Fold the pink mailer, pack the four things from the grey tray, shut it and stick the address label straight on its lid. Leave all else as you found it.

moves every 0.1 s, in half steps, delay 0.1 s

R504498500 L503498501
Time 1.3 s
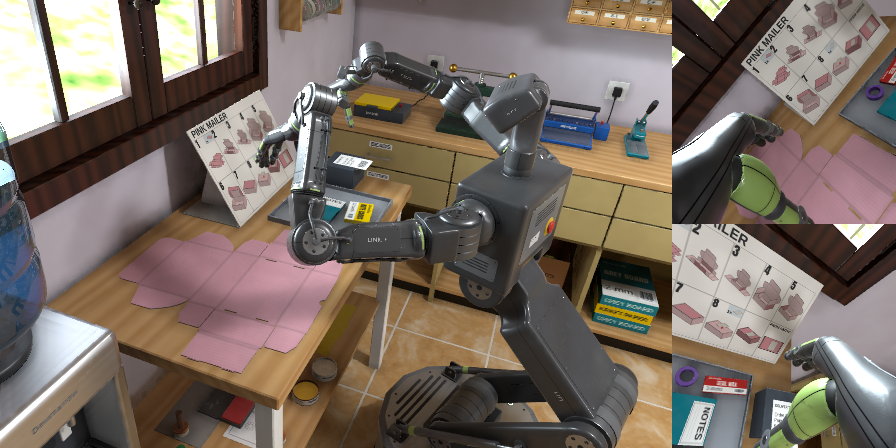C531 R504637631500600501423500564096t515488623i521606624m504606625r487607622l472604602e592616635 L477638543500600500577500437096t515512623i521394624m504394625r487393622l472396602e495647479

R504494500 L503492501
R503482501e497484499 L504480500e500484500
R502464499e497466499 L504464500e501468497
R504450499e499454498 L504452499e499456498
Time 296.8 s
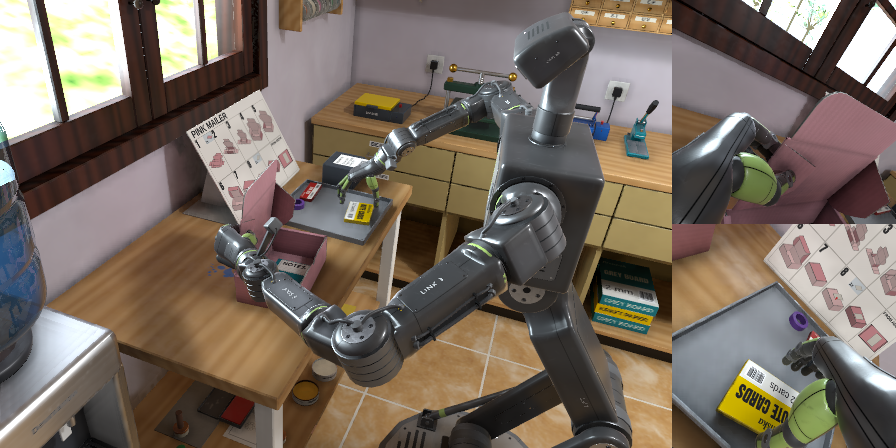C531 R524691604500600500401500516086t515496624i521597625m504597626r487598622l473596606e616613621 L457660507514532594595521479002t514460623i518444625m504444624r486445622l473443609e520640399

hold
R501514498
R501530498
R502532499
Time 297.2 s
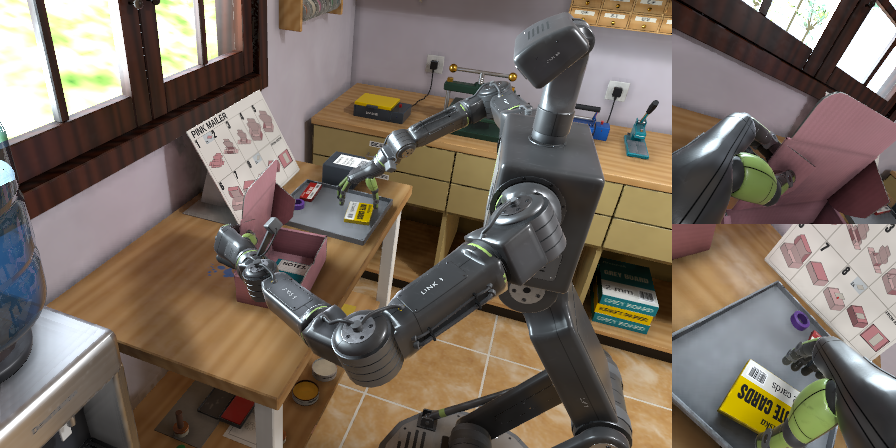C531 R524693604500600500401500516086t515496624i521597625m504597626r487598622l473596606e616614621 L457660507514532594595521479002t514460623i518444625m504444624r486445622l473443609e520640399

R502526499
R502518499
R504510499
hold
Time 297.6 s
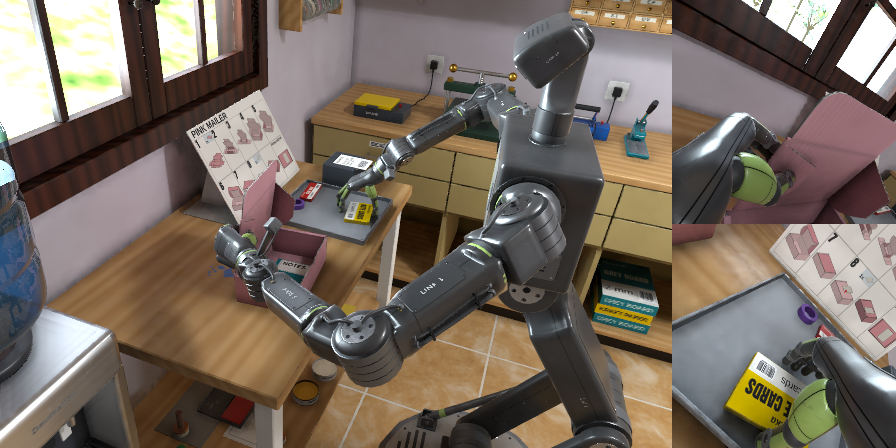C531 R524698604500600500401500516086t515496624i521597625m504597626r487598622l473596606e614616621 L457660507514532594595521479002t514460623i518444625m504444624r486445622l473443609e520640399

R502500499
hold
hold
Rt500505500i500495500m500495500r500495500l500491503
Rl500487503
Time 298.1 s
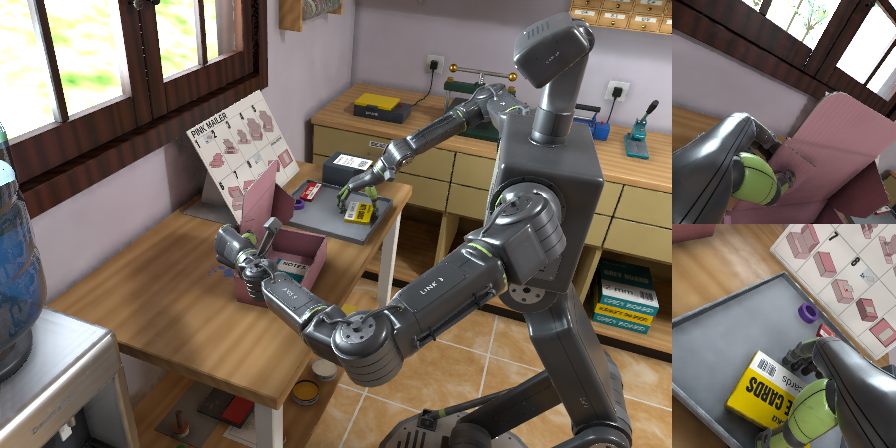C531 R525699604500600500401500516086t515496624i521597625m504597626r487598622l473596606e614616621 L457660507514532594595521479002t514460623i518444625m504444624r486445622l473443609e520640399

Rt500505500i500495500m500495500r500495500l500489502
Rt500505500i500495500m500495500r500495500l500494500
Rt500505500i500495500m500495500r500495500l500495500
Rt499500500i500499500m500495500r500495500l500495500
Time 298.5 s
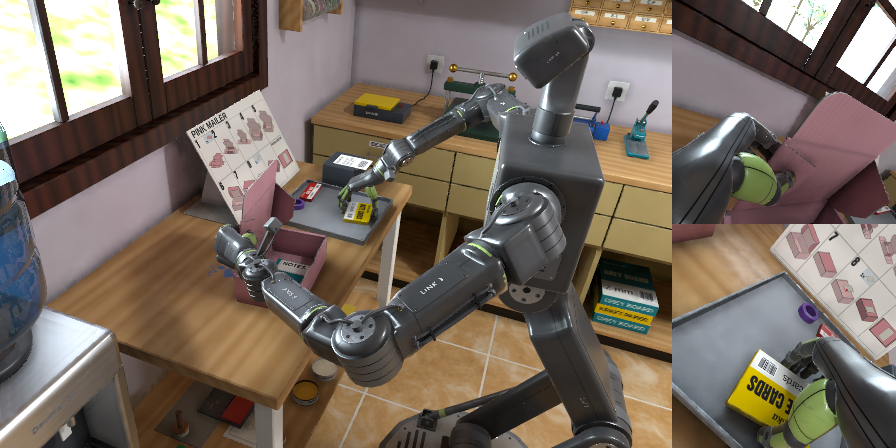C531 R525699604500600500401500516074t515502624i521591625m504591626r487592622l473582609e614616621 L457660507514532594595521479002t514460623i518444625m504444624r486445622l473443609e520640399

Rt500504500i500498500m500500499r500495500l500506500
Rt500513501i500495501m500499500r500499500
Rt501520500i500491501m500498500r500499500
Rt500520500i500491500m500496500
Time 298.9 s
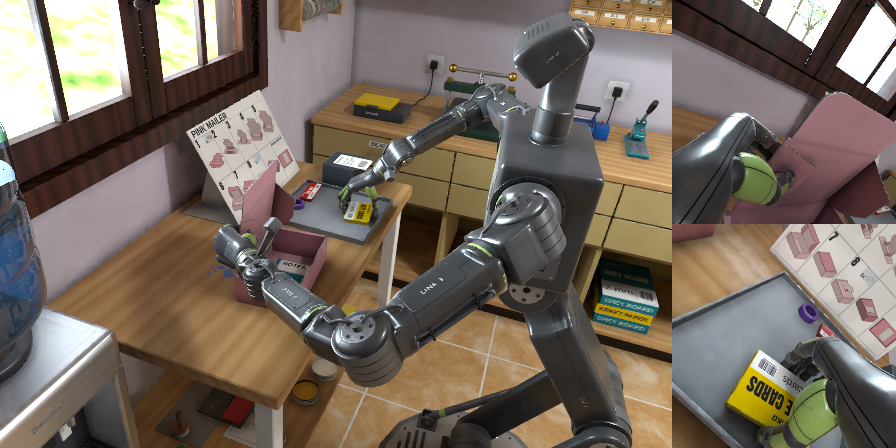C531 R525699604500600500401500516072t515503624i521589625m504589625r487588622l473585609e614616621 L457660507514532594595521479002t514460623i518444625m504444624r486445622l473443609e520640399

Ri500490500
Rt500517500
Rt500517499
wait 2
R501488498
R501478498
R501466498
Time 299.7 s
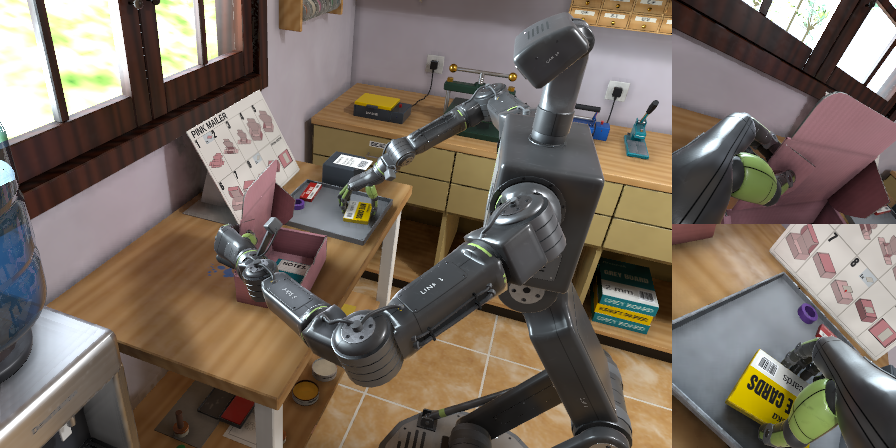C531 R525698604500600500401500516070t516505625i521589626m504590625r487589622l473587609e614616621 L457660507514532594595521479002t514460623i518444625m504444624r486445622l473443609e520640399

R502460499
R502472499
R499488498
hold
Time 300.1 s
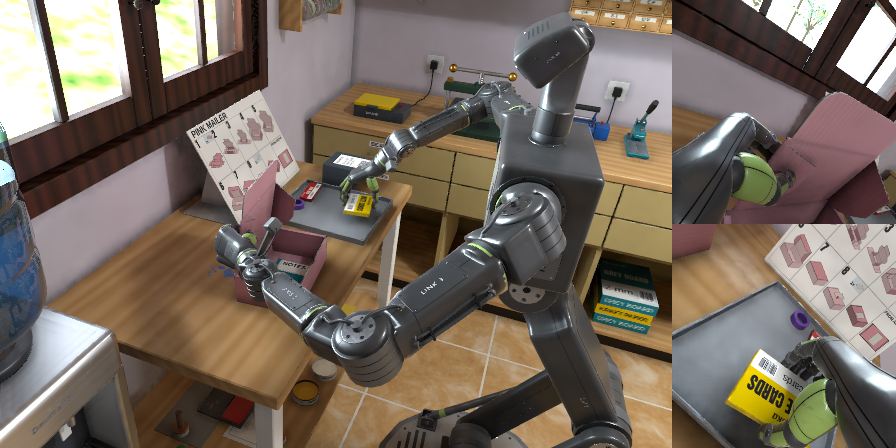C531 R525692604500600500401500517070t516505625i521589626m504590625r487589622l473587609e616614621 L457660507514532594595521479002t514460623i518444625m504444624r486445622l473443609e520640399

hold
R502498499
hold
R500490492
R497476476
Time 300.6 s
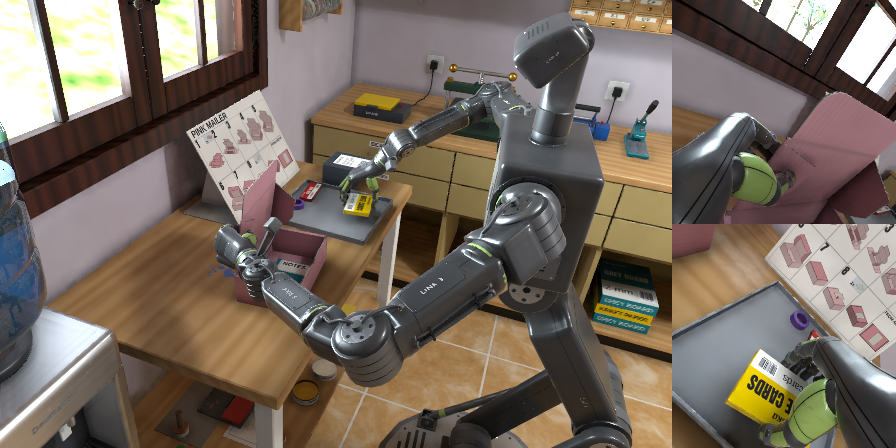C531 R525692604500600500401500516070t516505625i521589626m504590625r487589622l473587609e616614621 L457660507514532594595521479002t514460623i518444625m504444624r486445622l473443609e520640399

R490462457
R483450440t499517500m500495500r501497500e473488502 Le500500500
R477448428
R473458422
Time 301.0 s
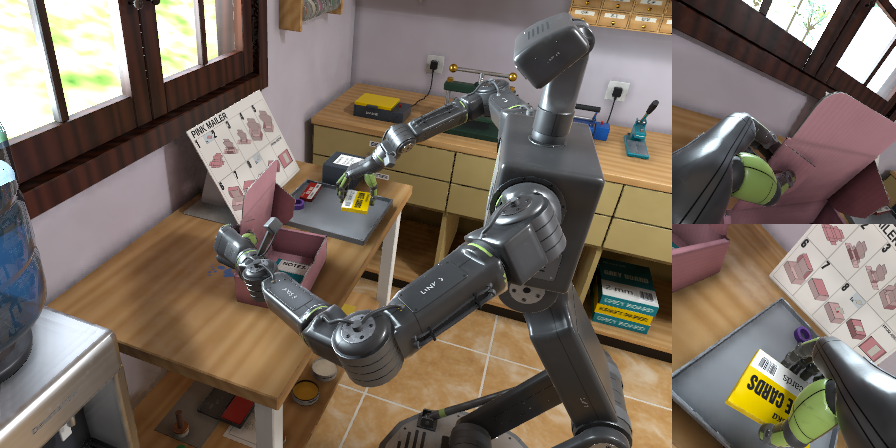C531 R522683594499600500401499517070t515505625i521589626m504590625r488589622l473587609e614613621 L457660507514532594595521479002t514460623i518444625m504444624r486445622l473443609e520640399

R472470419
R469476415501498502500
R463480415e417498487
R460484414501500502500
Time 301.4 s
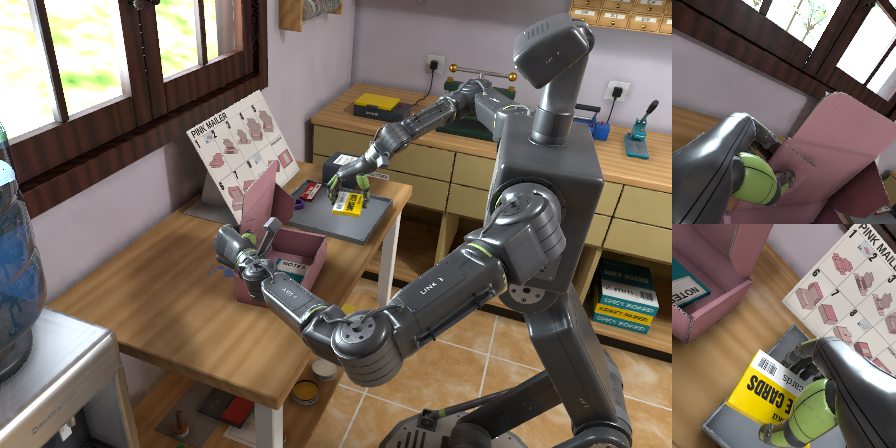C531 R515677576499600501401499516070t515505625i521589626m504589626r488589622l473587609e601612620 L457660507514532594595521479002t514460623i518444625m504444624r486445622l473443609e520640399

R461486416501500504500
R463490415e411500468
R465494416499500502500
R464496413
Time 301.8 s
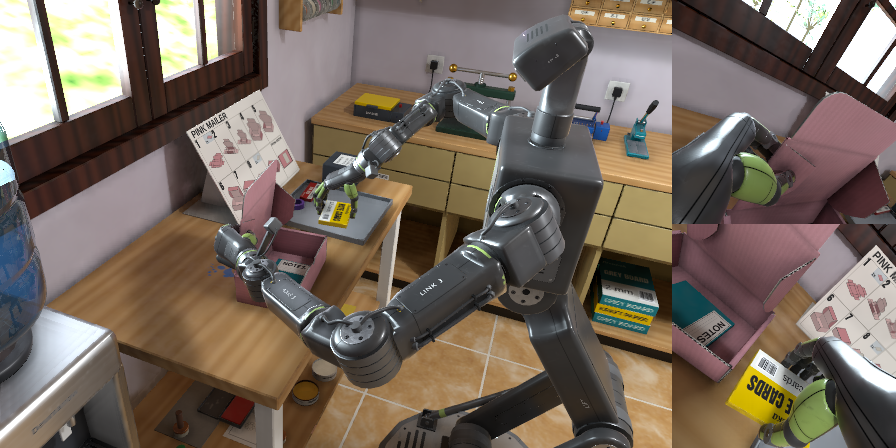C531 R506675558497600501401497516070t515505625i521589626m504589626r488589622l473587609e581612614 L457660507514532594595521479002t514460623i518444625m504444624r486445622l473443609e519640399

R467498408501502502500
R468498405e413506438
R473498406501502504500
R475498414501504504500
